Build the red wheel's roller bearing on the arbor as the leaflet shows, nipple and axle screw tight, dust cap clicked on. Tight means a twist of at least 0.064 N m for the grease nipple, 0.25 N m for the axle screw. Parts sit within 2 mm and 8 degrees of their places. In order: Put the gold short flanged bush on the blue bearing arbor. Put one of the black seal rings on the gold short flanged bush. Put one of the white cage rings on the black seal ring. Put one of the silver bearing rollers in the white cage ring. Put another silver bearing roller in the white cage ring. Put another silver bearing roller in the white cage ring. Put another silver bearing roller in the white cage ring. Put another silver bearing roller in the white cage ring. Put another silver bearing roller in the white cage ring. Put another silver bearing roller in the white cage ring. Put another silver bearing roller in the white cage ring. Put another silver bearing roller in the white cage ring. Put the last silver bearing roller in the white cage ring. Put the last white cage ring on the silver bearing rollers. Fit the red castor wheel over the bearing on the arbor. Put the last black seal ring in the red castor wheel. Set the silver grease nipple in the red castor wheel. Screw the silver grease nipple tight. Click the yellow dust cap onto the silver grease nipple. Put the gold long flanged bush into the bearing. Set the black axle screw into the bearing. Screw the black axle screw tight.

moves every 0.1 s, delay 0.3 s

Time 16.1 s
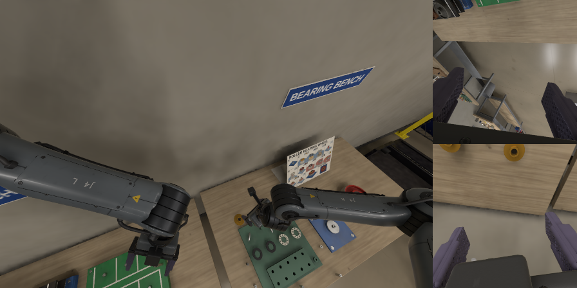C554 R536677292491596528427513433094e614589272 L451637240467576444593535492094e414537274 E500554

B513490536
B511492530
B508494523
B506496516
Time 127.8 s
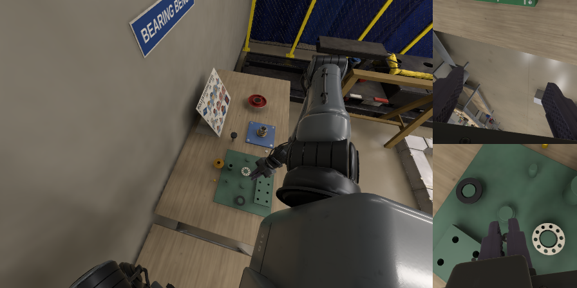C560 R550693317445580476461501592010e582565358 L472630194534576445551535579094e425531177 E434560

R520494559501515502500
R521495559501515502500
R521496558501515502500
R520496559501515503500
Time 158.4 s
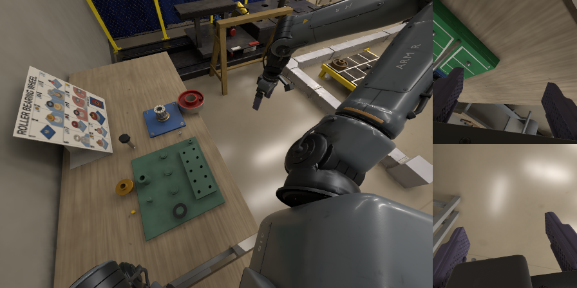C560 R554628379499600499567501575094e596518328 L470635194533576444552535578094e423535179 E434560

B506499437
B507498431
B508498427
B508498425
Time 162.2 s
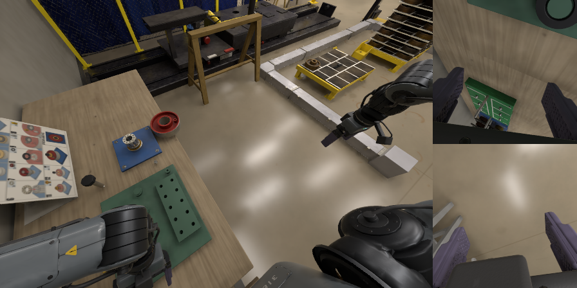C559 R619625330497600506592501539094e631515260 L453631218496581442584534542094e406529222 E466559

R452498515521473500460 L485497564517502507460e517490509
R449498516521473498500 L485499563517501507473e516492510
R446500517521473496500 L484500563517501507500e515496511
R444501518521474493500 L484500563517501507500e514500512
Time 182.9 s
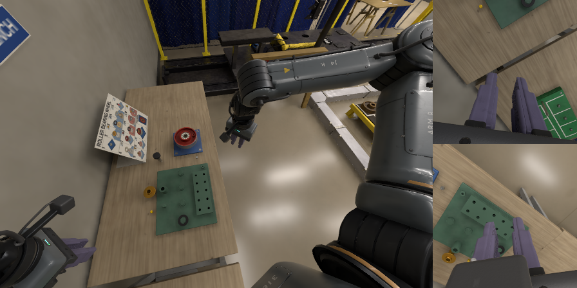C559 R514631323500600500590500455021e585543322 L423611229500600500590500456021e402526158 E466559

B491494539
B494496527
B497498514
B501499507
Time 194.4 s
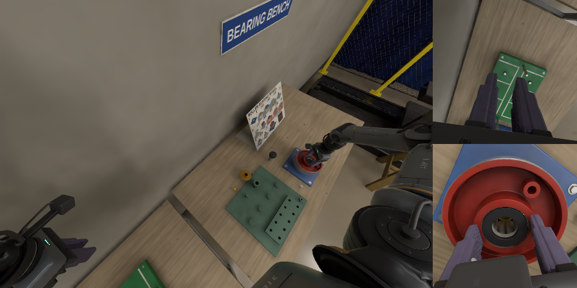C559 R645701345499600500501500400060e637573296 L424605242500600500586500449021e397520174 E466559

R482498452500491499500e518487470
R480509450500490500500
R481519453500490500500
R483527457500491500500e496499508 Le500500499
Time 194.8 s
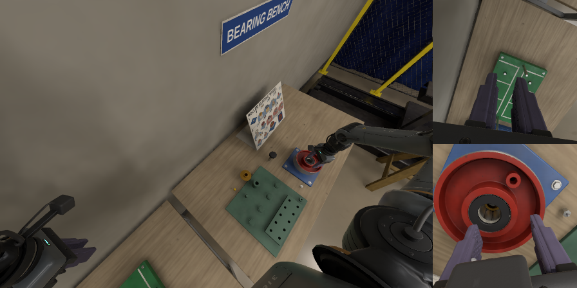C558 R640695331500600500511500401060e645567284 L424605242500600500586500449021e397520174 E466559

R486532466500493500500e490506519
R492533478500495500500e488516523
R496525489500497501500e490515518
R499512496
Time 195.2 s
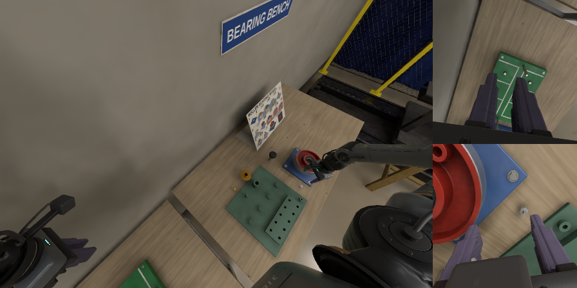C559 R633706313500600500524500403060e644567286 L424605242500600500586500449021e397520174 E466559

R500502500500500500500
hold
hold
R500505500500501500468
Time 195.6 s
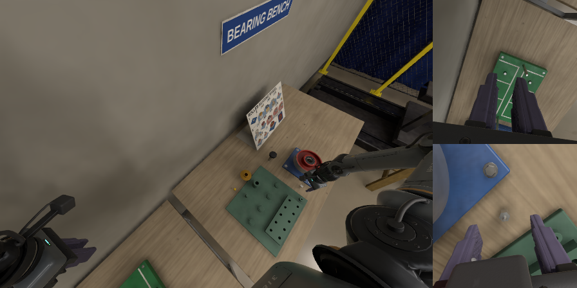C559 R632713310500600500527500404060e641571291 L424605242500600500586500449021e397520174 E466559

R501510500
R500514500500501500500
R500515500
R500513500500501500500
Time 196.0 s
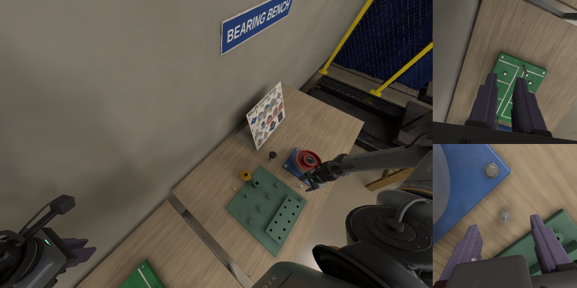C559 R632715310500600500526500403058e640572292 L424605242500600500586500449021e397520174 E466559

R501510500
R500506500
hold
hold
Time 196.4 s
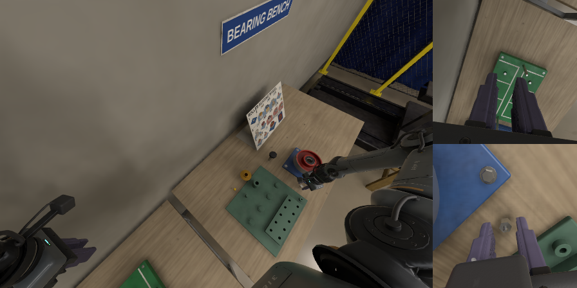C559 R632721310500600500525500403028e637577296 L424605242500600500586500449021e397520174 E466559

hold
R500500500500500500472
hold
hold
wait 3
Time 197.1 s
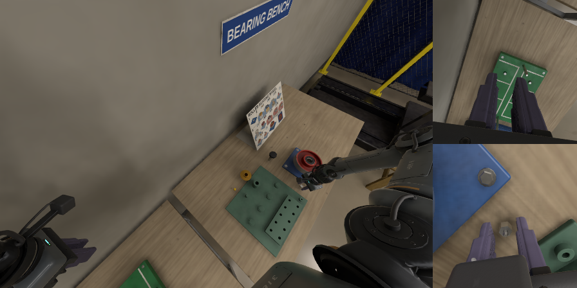C559 R632722310500600500525500403028e637577296 L424605242500600500586500449021e397520174 E466559

R500495500
R500485500
R505472506500504500500
R514460515500510500500
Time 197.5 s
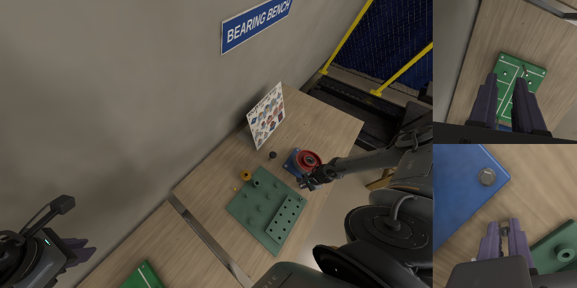C559 R632721310500600500525500403013e637577295 L424605242500600500586500449021e397520174 E466559

R522455524500514500500
R528457531500516500500
R533464536499518500500
R537471540499520500500
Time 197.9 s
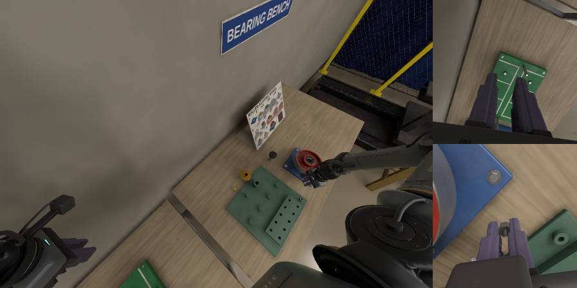C559 R637705316500600501512501401013e643565287 L424605242500600500586500449021e397520174 E466559

R532487536500519500500
R522509525501515500500
R512518514500509500500
R505511505
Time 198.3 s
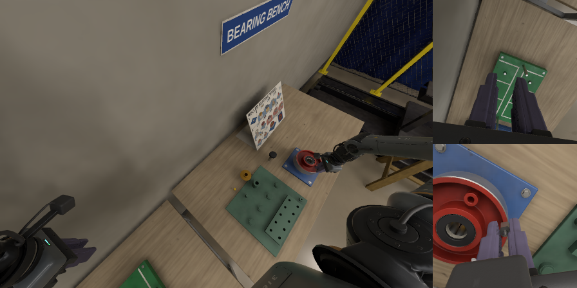C559 R651693330500600500487500401013e644563286 L424605242500600500586500449021e397520174 E466559

hold
hold
R500500500
R500501500500500499500
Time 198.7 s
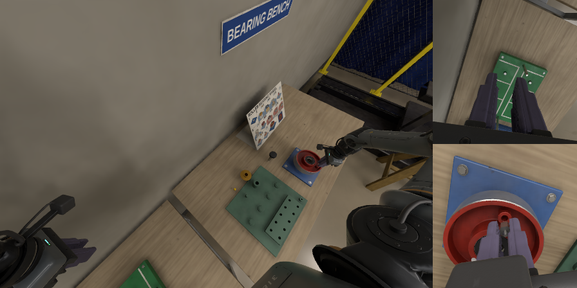C559 R655697336499600500475500403013e641568290 L424605242500600500586500449021e397520174 E466559

R501503500
R500505499500500499500
R500505499
R500505500
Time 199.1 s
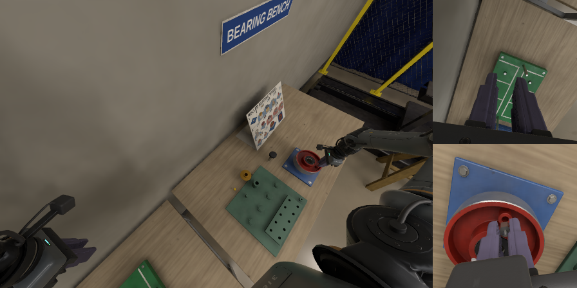C559 R656698336501600500475500403013e641568290 L424605242500600500586500449021e397520174 E466559

R500505501
R500504501
hold
hold
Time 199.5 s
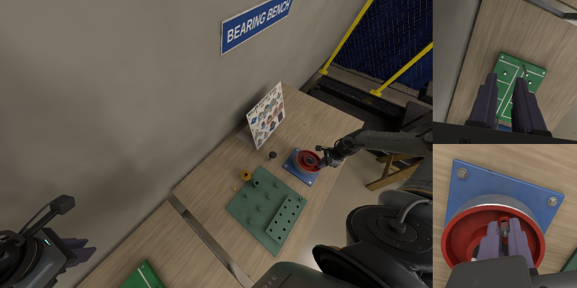C559 R656700335501600500475500403013e640570292 L424605242500600500586500449021e397520174 E466559

R500501500500514500500
R500501500500530500500
R500501500500543500500
R500501500500552500500
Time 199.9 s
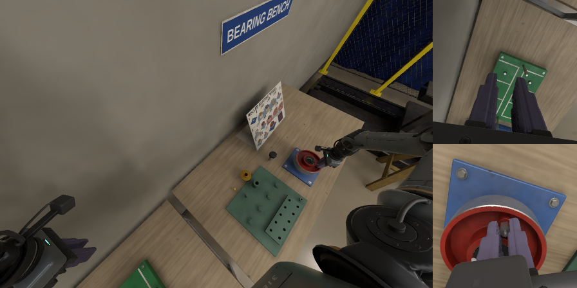C559 R656701335501600500473500404013e640570292 L424605242500600500586500449021e397520174 E466559

R500501500500556500500
R500501500500557500500
R500501500500557500500
R500501500500557500500e501503498
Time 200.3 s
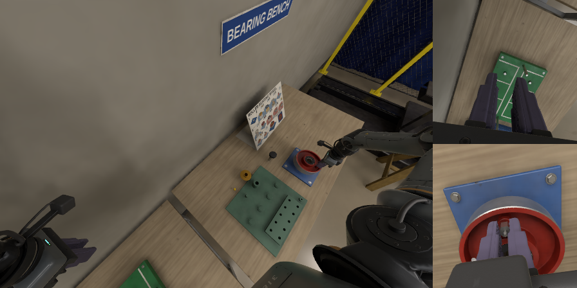C559 R656701335500600499412500452013e640570292 L424605242500600500586500449021e397520174 E466559

R500501500500557499500
R500501500500557499500
R500501500500557500500
R500501500500556500500
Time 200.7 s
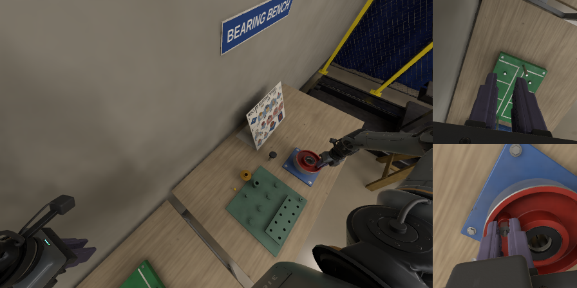C558 R655701335500600499403500525013e641571291 L424605242500600500586500449021e397521173 E466559

R500501500500556500500
R500501500500556500500
R500501500500556500500
R500501500500557500500
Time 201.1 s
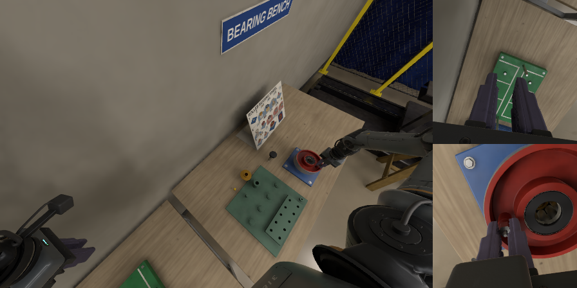C560 R655702333499600500465500594013e641572289 L424606239500600500586500449021e398522170 E466559

R500501499500557500500
R500501499500556500500
R500501499500556500500
R500501499500556500500
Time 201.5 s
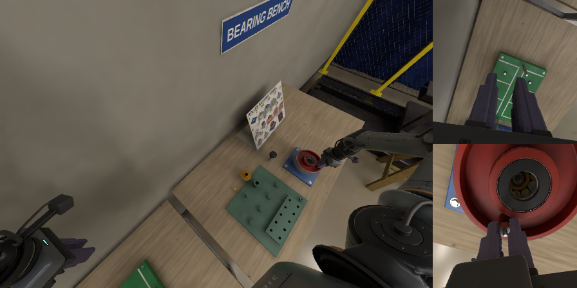C560 R655702333499600501549500587013e641572288 L424606239500600500586500449021e398522170 E466559

R500501499500556500500
R500501499500556500500
R500501499500556501500
R500501499500555501500
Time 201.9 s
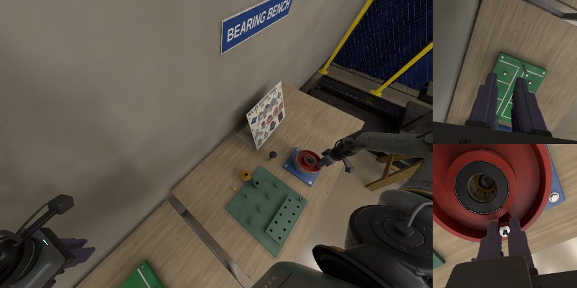C560 R655702333500600501598500521013e641572288 L424606239500600500586500449021e398522170 E466559

R500501499500547500500
R500501499500536500500
R500501499500520500500
R500501499500507500500
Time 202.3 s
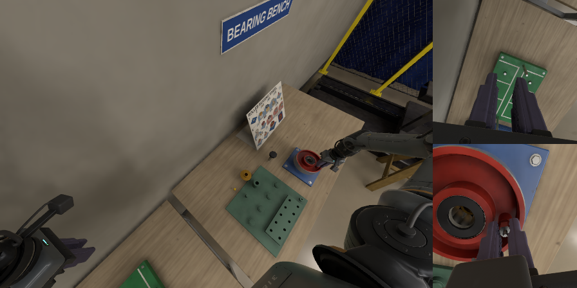C560 R655702333501600501583500444013e641572288 L424606239500600500586500449021e398522170 E466559

hold
hold
R500501499500499500514
R500501499500499500510
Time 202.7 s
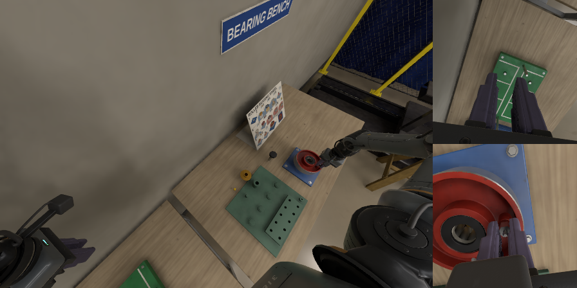C560 R655702333501600501572500430013e641572288 L424606239500600500586500449021e398522170 E466559

hold
hold
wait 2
R500500501500498500500
R500499501500486500500
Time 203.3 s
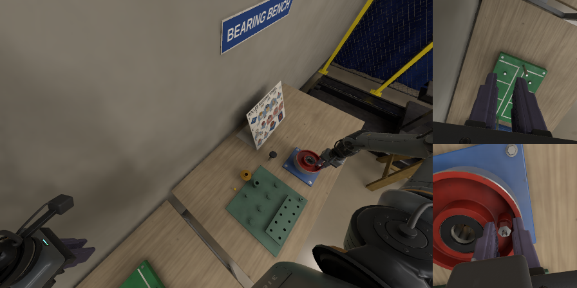C560 R655702333501600501572500431023e641572288 L424606239500600500586500449021e398522170 E466559

R499499501500471500500
R500499500500458500500
R500499500500449500500
R500500500500445500500
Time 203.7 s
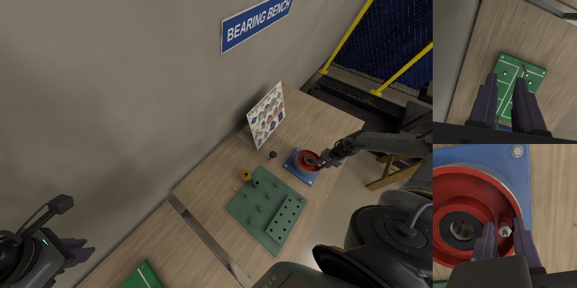C560 R655702333501600501586500448023e641572288 L424606239500600500586500449021e398522170 E466559

R499500500500444500500
R499500500500444500500
R500500500500443500500
R501500500500443500500
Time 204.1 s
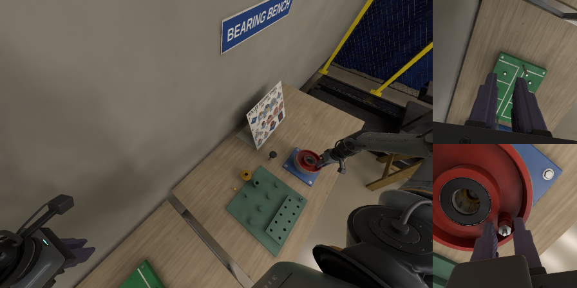C560 R655702333499600501596500527023e641571289 L424606239500600500586500449021e398522170 E466559

R500500500500444500500
R500500500500444500500
R500500500500444500500
R500500500500444499500
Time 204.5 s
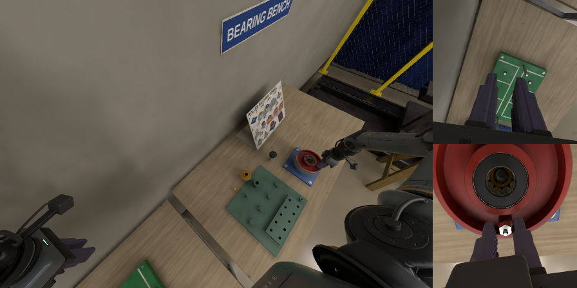C560 R655702333498600500533500594023e640571289 L424606239500600500586500449021e398522170 E466559

R500500500500444500500
R500500500500444500500
R501500500500444500500
R500500500500444500500
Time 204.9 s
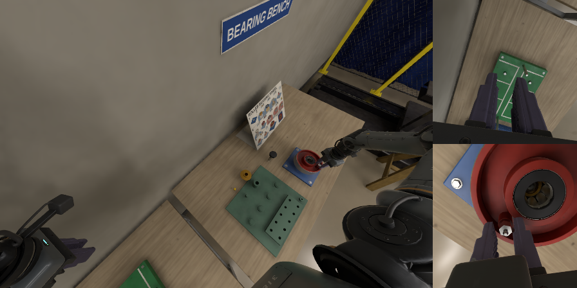C560 R655702333499600499459500591023e640571290 L424606239500600500586500449021e398522170 E466559

R500500500500444500500
R500500500500444500500
R500500500500444500500e502501497 Le499500500
R500500500500444500500
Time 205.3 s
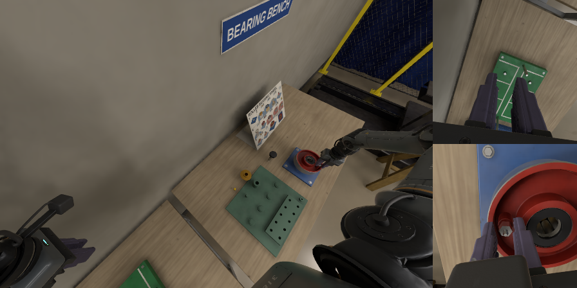C560 R655702333500600498402501519023e640571291 L424606239500600500586500449021e398522170 E466559

R499500501500441501500
R500501499500442500500
R500500500500445500500
R501500500500454500500
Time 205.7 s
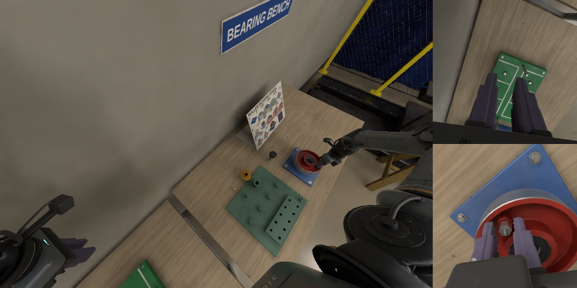C560 R655702333501600499415500447023e640572290 L424607239500600500586500449021e398522170 E466559

R501500501500464500500
R500500500500480500500
hold
R500500500500499500500
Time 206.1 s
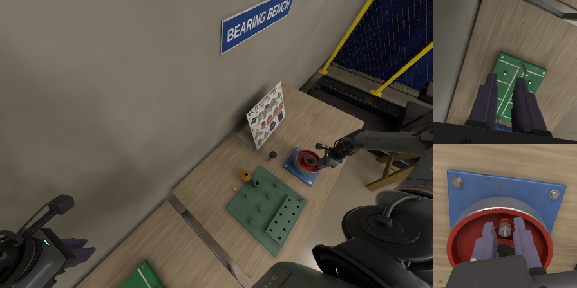C560 R656702333501600500470500404023e640571290 L424607239500600500586500449021e398522170 E466559

hold
hold
R500500500500501500477
hold
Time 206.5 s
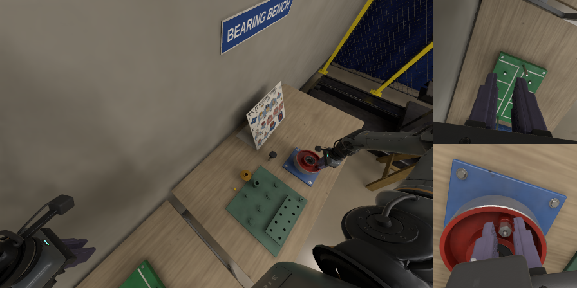C560 R655702333502600500476500403023e640571290 L424607239500600500586500449021e398522170 E466559

hold
hold
hold
hold
R500500500500502500500
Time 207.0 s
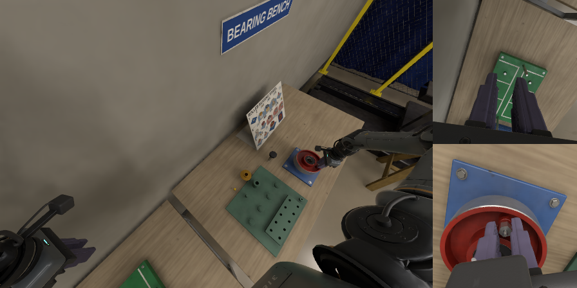C560 R655702333501600500475500403013e640571290 L424607239500600500586500449021e398522170 E466559

R500500500500514500500
R500500500500528500500
R500500500500542500500
R500500500500551500500
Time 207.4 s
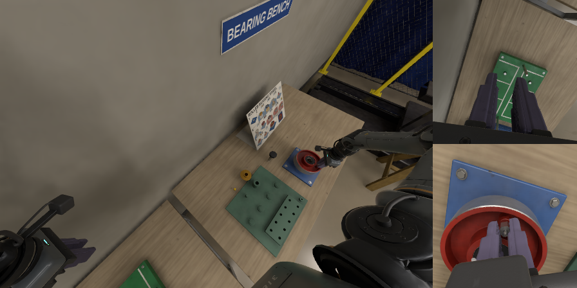C560 R655702333502600500467500406013e640571290 L424607239500600500586500449021e398522170 E466559

R500500500500555500500
R500500500500556500500
R500500500500557500500
R500500500500557500500
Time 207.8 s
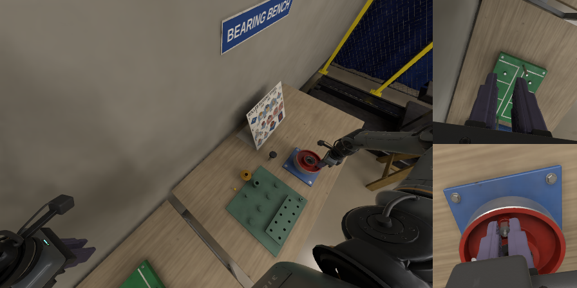C560 R655702333501600499418500443013e640572291 L424607239500600500586500449021e398522170 E466559

R500500500500556500500
R500500500500556500500
R500500500500556500500
R500500500500556500500
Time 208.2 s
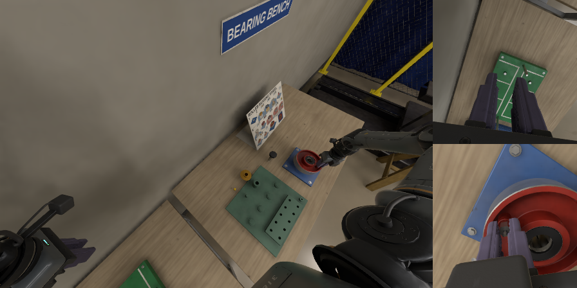C560 R655703333500600499406500535013e640572291 L424607239500600500586500449021e398522170 E466559

R500500500500556500500
R500500500500556500500
R500500500500556500500e503501496 Le499500500
R500500499500556500500
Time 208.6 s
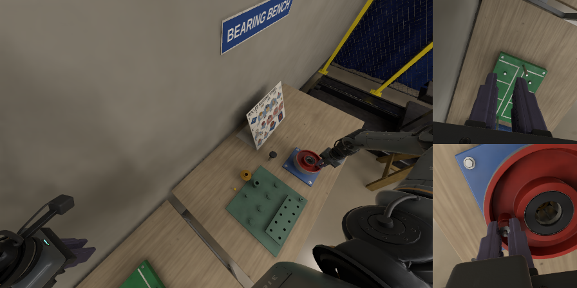C560 R655703333499600499465500594013e640572290 L424607239500600500586500449021e398522170 E466559

R500500500500559500500
R500500499500557500500
R500500499500556500500
R500500499499556500500
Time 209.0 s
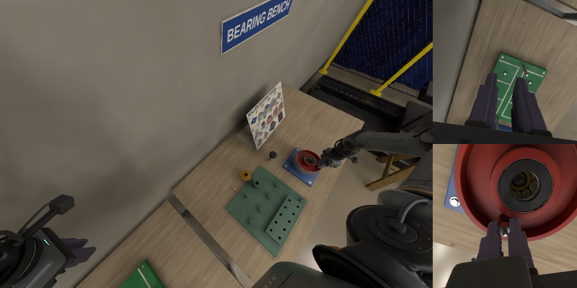C560 R655703333499600501548500588013e641572289 L424607239500600500586500449021e398523170 E466559

R500500499499557500500
R500500499500557500500
R500500499500556500500
R500500499500554500500
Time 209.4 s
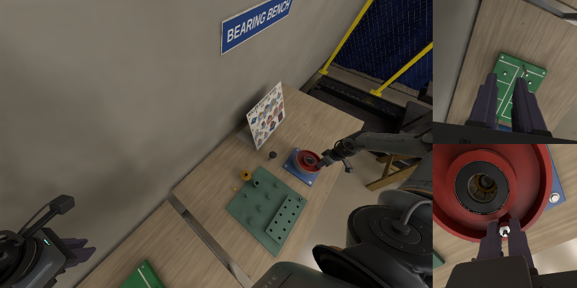C560 R655703333500600501595500531013e641572289 L424607239500600500586500449021e398523170 E466559

R500500499500546501500
R500500499500536501500
R500500500500520500500
R500500500499507500500
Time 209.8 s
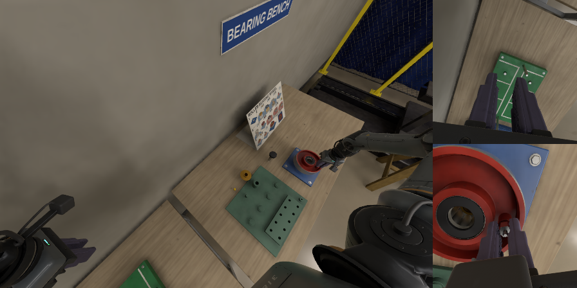C560 R655703333501600502583500445013e641572289 L424607239500600500586500449021e398523170 E466559

hold
R500500499500500500500
hold
hold
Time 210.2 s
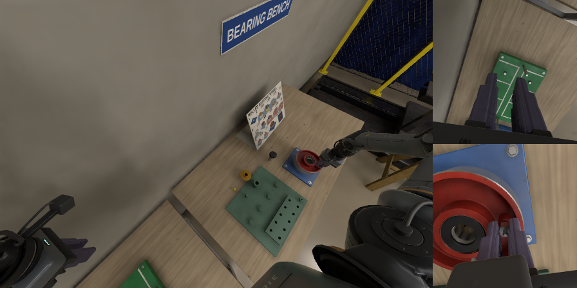C560 R655703333501600501572500430013e641572289 L424607239500600500586500449021e398523171 E466559

R500500500500500500515
R500500500500500500510
hold
hold
R500500500500497500500
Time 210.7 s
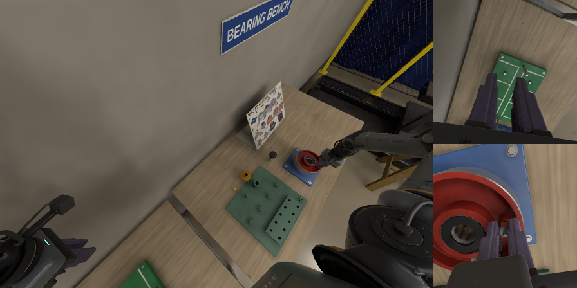C560 R655703333501600501572500430022e641572289 L424607239500600500586500449021e397523171 E466559

R500500500500485500500
R499500500500471500500
R499500500500458500500
R500500500500449500500
